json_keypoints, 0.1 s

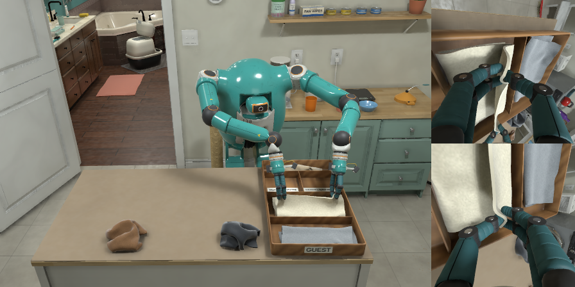R 667 7 887, 55 4 -84, 83 -12 54, 0, tips 0 -5 146, 12 5 148, -12 4 146. L 699 230 888, 51 -19 -84, 84 -10 54, 0, tips 0 8 143, 12 -8 145, -12 -6 144. Base. Camera 1960 -367 1878, -87 7 -48, 10 99 -3
{"right": {"points": [600.9, 2.1, 987.3, 658.3, 8.5, 881.6, 674.9, 6.0, 892.4], "thumb": [0.0, -5.0, 146.0], "index": [11.5, 4.6, 147.7], "middle": [-11.5, 4.4, 146.3]}, "left": {"points": [637.3, 253.3, 988.1, 707.0, 229.1, 892.9, 690.2, 231.2, 882.2], "thumb": [0.0, 7.6, 143.2], "index": [11.5, -8.0, 144.5], "middle": [-11.5, -5.6, 144.3]}, "base": [0.0, 0.0, 0.000]}

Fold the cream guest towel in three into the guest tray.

{"right": {"points": [589.0, 2.8, 979.2, 640.9, 10.3, 870.8, 658.1, 7.7, 880.7], "thumb": [0.0, 20.9, 129.9], "index": [11.5, -15.9, 136.2], "middle": [-11.5, -14.1, 137.0]}, "left": {"points": [626.7, 256.0, 979.8, 691.5, 232.3, 881.2, 674.2, 234.5, 871.3], "thumb": [0.0, -10.0, 133.2], "index": [11.5, 6.7, 137.8], "middle": [-11.5, 6.3, 137.8]}, "base": [-0.1, -0.1, 0.000]}
